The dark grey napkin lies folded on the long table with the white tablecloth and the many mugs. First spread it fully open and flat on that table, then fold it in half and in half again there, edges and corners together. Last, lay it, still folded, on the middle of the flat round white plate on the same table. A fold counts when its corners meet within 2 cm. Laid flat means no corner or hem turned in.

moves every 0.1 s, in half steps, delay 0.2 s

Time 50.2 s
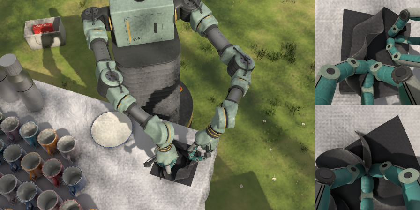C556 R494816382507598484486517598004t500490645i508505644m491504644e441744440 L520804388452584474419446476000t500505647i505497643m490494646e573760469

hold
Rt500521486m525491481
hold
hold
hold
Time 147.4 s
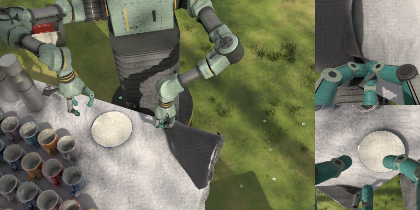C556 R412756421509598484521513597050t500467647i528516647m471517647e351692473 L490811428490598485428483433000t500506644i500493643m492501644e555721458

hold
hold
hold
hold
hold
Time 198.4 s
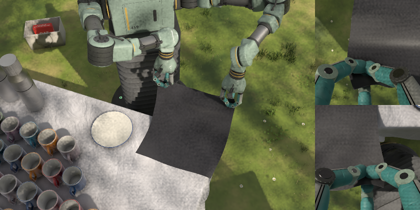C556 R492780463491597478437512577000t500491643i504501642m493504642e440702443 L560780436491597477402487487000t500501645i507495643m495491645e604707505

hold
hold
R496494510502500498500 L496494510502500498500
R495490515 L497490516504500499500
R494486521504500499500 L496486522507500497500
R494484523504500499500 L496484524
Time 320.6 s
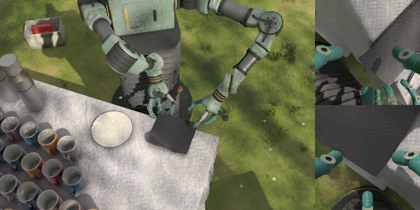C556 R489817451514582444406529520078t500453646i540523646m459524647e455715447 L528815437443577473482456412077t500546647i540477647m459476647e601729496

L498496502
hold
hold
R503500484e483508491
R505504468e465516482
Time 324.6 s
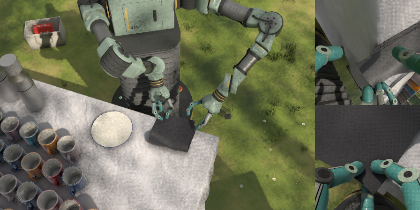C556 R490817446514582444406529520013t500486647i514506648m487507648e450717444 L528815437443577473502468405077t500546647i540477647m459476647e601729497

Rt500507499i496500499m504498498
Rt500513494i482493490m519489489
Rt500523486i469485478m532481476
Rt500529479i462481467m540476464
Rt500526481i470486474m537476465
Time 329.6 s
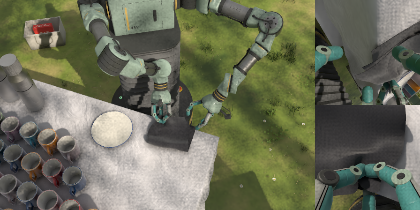C556 R488813437498582443415528544000t500492646i505499643m494507648e448714443 L528815437443577473502468405077t500546647i540477647m459476647e601729497

hold
hold
hold
L484500513497500508500
L471504526493500515500
L459506536490498521500
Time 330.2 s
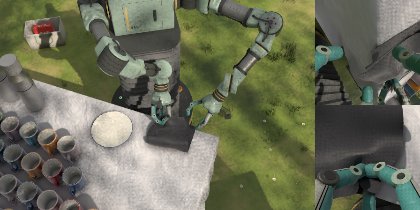C556 R488813436496582443416529546000t500492646i505499643m494507648e448714443 L528815437443577473502468405077t500546647i540477647m459476647e601729497

L457506537488498522500
L457506539488498524500
L455506537488498522500
L457506523491498517500
L458502509e489516484
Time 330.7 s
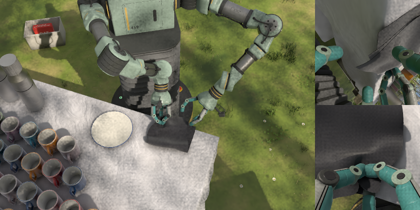C556 R488813436496582443416529546000t500492646i505499643m494507648e448714443 L521816443433566467508462408077t500546647i540477647m459476647e603735501

L458500499e487520482
L460500495e487538492
L461500493
L463500492
L463500492
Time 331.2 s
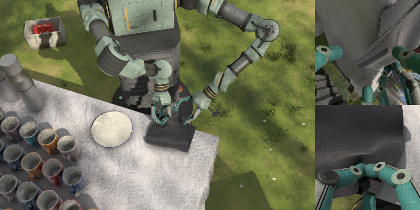C556 R488813436496582443416529546000t500492646i505499643m494507648e448714443 L513817444429561465511460409077t500546647i540477647m459476647e602741500

L465500492t500498500i498501500m503502500
L475498494t500494499i493504499m508504499
L486496498t500497500i497502500m503502500
L498492502t500494499i493504499m506504499
L501492504t500486497i484509496m516509496
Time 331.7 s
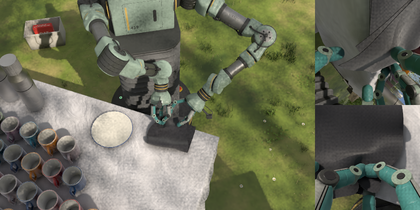C556 R488813436496582443416529546000t500492646i505499643m494507648e448714443 L507818442429561465511460409069t500543647i537479647m463479646e600749499

L501492504t500497500i496502500m504502500
L501492504t500490498i488507497m512507497
L499492504t500502502i504498502m496498502
L501490504t500499501i502499501m499499501
L499490504t500499501i499501501m501501501
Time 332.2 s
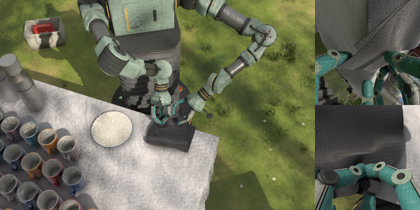C556 R488813436496582443416529546000t500492646i505499643m494507648e448714443 L508817442429561465511460409044t500532645i525485645m474485645e600748500

L501490504i499501501m501501501
L499492504t500494498i492505498m507504498
L501492504t500498500i499501500m501501500
L501492504t500497500i495503499m505503499
L502492502t500489497i487508495m514508495
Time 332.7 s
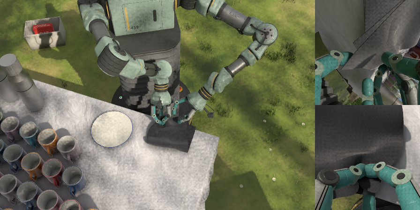C556 R488813436496582443416529546000t500492646i505499643m494507648e448714443 L509815443429561465511460409040t500529645i524487646m476486645e601747500

L502490502t500497501i498501501m502501501
Lt500498501i499500502m501500502
L501490504t500500502
Lt500497499i496502499m504502499
L501494504t500487495i483510492m517510492e499488494
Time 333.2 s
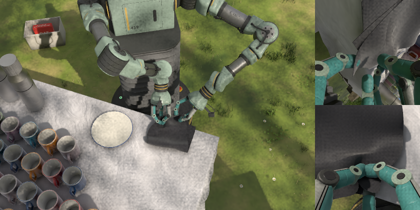C556 R488813436496582443416529546000t500492646i505499643m494507648e448714443 L510814443429561465511460409029t500524646i519489646m481489646e601745501

Lt500496500i496502500m503502500
L501498504t500499502m500500502
Lt500502503i503498504m497498504
L501502504t500498501i500500502
L501500504t500496501i497502501m503502501
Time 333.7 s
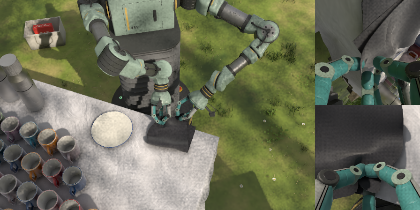C556 R488813436496582443416529546000t500492646i505499643m494507648e448714443 L510814443429561465511460409016t500518646i513492645m487492645e602744500

L501502504t500495500i496503500m504502500
Lt500495500i495503500m504502500
L499500504t500494500i495503500m505503500
L499500504t500495500i495503500
Lt500495500i495503500m505503500
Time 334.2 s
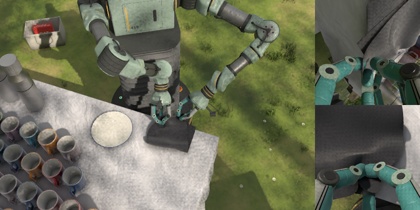C556 R488813436496582443416529546000t500492646i505499643m494507648e448714443 L511815443429561465511460409006t500512647i509495647m490494647e602743501

Lt500494499i493504499m506503499
Lt500493499i492504498m507503499
Lt500494499i496503498m508504499
Lt500488494i483510490m515508491
Lt500477485i469519476m528516477
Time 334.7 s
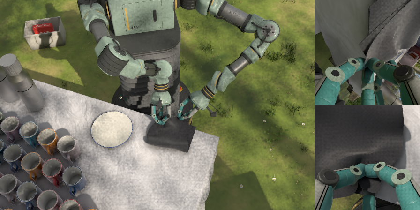C556 R488813436496582443416529546000t500492646i505499643m494507648e448714443 L512815443429561465511460409001t500508649i507495650m493496649e602743501

Lt500468477i459525461m537521463
hold
Lm536519465
L496496501
hold
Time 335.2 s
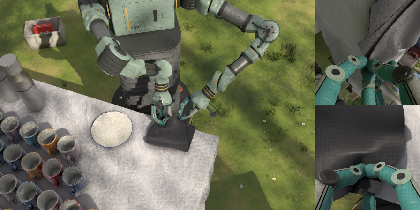C556 R488813436496582443416529546000t500492646i505499643m494507648e448714443 L512815444429561465511460409000t500507648i509497650m495499648e602743501

hold
hold
hold
R498498502504498499500 L492490497503500494500
R495498503506494499500 L491482490506500487500
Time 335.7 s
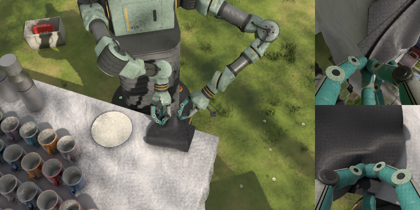C556 R488813436496582443416529546000t500492646i505499643m494507648e448714443 L512815443429561465511460409000t500506647i509497650m495498648e602743501

R491498505511490498500 L492472476510500479500
R489500506513486498500 L494466462513500474500
R489504504516484499500 L495464444516498468500
R491508505516484499500 L493466432516500464500
R493512503512488500500 L491472423517500462500e433434405
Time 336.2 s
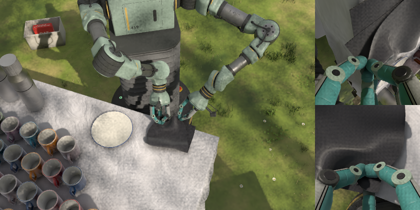C556 R487813436500585448414527543000t500492646i505499643m494507648e444714442 L511811439436570469507464407000t500506647i509496650m495497648e600740497

R495512503 L488480425516500464500e423442406
R497510504 L489490443513500474500e439460431
R499504504 L494500466e460482459
R501502508 L505510497
R504500513 L515518519
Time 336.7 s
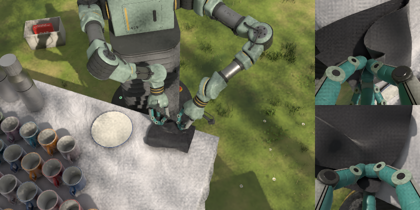C556 R486815437503588453411524539000t500492646i505499643m493507648e439715440 L511808425454586477500474403000t500506647i509496650m495497648e588728480

R505500517m534477467 L519524534
R505500519 L520524538
R505498519 L517520533
R505500517e515502505 L512516526
R504500515 L507512515
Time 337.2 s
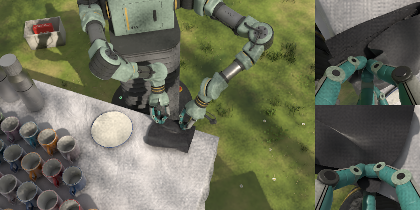C556 R487815439503588453411524539000t500492646i505499643m493507648e441715441 L514812429455587478499475403000t500506647i509496650m495497648e589729481

L502510511
hold
L499504504
hold
hold
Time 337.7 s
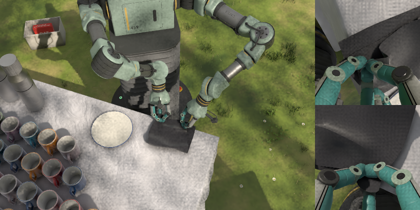C556 R488815441503588453411524539000t500492646i505499643m493507648e443715442 L515814431455586477499474403000t500505647i509496650m495497648e591731483

R500496500 L502502500
R503490496 L504500499500504500500
R506484491 L509500495500508500500
R508482487 L514500492500510500500
R509484483 L516502491500512498500i457523460
R509490481 L516500489500512498500
R510494479 L516502489500514498500
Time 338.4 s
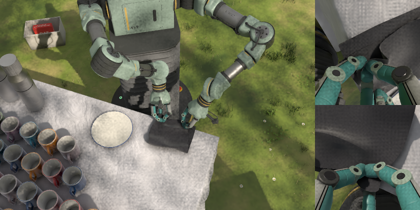C556 R489814440503588453411524539000t500492646i505499643m494507648e443714442 L516814431454586479496474403000t500505647i509496651m496497648e591731483

R509496481 L516502489500514500500
R509498483 L516500491500514500500
R509498485 L516502491500512500500i457524459m534522467
R506498487 L511502494
R503498492 L507502495500506500500
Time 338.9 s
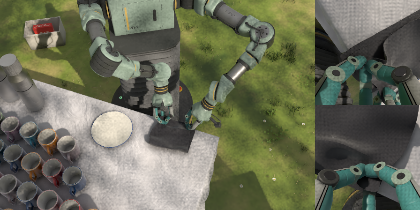C556 R491813436503588453411524539000t500492646i505499643m494507648e442713442 L519814429452586483487474404000t500505647i510496651m498495647e591731483

L504502499
hold
R498498500
hold
hold
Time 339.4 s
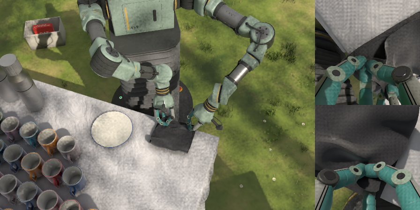C556 R492813434503588453411524539000t500492646i505499643m494507648e442714442 L521814428451586485483474405000t500505647i510496651m498495647e591732483

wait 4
R494500499t500526482i471487475m533478468
R492502497t500520487i478491483m526482477
R490502498t500504496i495501497m508492492
R492502501t500497500i505506502m497498498
R493500507t500490501i511510504m490502499
R494500513t500494501i509510505m492501500
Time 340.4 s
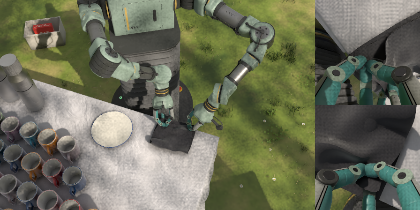C556 R491813433503588453411524539001t500490646i506499643m493507647e441714441 L521814428451586485483474405000t500505647i510496651m497496647e591732483

R495498519t500490501i511510503m490504500
R496496526t500497500i504503500m496502500
R495494530t500495500i505503499m495503500
R497494532i502501499
R496496536t500495500i505502500m496503500
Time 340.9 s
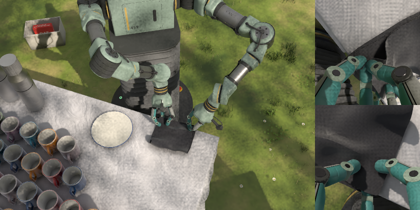C556 R490813436503588453411524539024t500480647i517511647m483510646e442714441 L521814428451586485483474405000t500505647i510496651m497496647e592732483

R496496536i503501500
R496496538t500495500i505502500m496503500
R496496536
R496496538e521498508
R496496538
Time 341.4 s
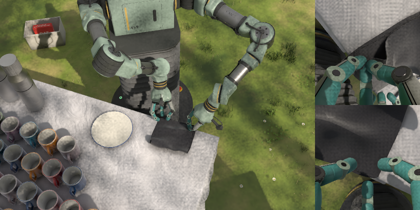C556 R490813443503588453411524539036t500474647i523513646m478513646e444714442 L521814428451586485483474405000t500505647i510496651m497496647e592732483

R496490536m499500500
R497486530
R497486518
hold
hold
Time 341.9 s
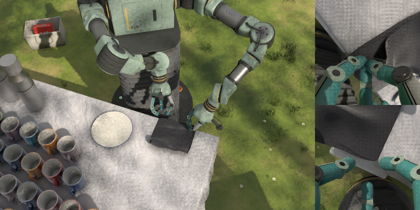C556 R489812450503588453411524539040t500472647i524514646m476514647e448713444 L521814428451586485483474405000t500505647i510496651m497496647e591732483

hold
R495492483498498500500t500496500i503502500m497502500
R492488464496498499500t500489500i509506500m490506500
R489482445494498499500
R488484439494498499500
R486488439494498499500
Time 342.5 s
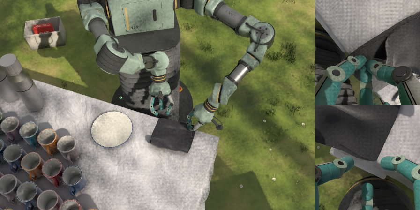C556 R489810449503588453411524538047t500468647i527516647m473516647e447711443 L521814428451586485483474405000t500505647i510496651m497496647e591732483

R485494443494496501500
R485498445494496499500i501500500
R487500447494496499500
R488506461
R492512478
